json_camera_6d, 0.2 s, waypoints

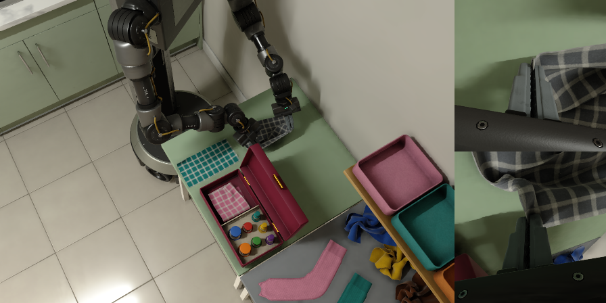R 128 -24 1854, 50 57 65, 71 -70 7, 3. L 271 -107 1896, 28 79 55, -95 29 8, 3. Base. Camera 1753, 3 -40 -91
{"right": {"position": [0.128, -0.024, 1.854], "rotation": [-0.500, -0.425, 0.754, 0.709, -0.702, 0.074], "gripper": 0.003}, "left": {"position": [0.271, -0.107, 1.896], "rotation": [0.091, 0.546, -0.833, -0.955, 0.286, 0.083], "gripper": 0.003}, "base": [0.000, 0.000, 0.000]}

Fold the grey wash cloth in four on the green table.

{"right": {"position": [0.124, -0.033, 1.857], "rotation": [-0.500, -0.424, 0.755, 0.710, -0.699, 0.078], "gripper": 0.002}, "left": {"position": [0.267, -0.117, 1.899], "rotation": [0.094, 0.546, -0.833, -0.954, 0.289, 0.082], "gripper": 0.000}, "base": [0.000, 0.000, 0.001]}
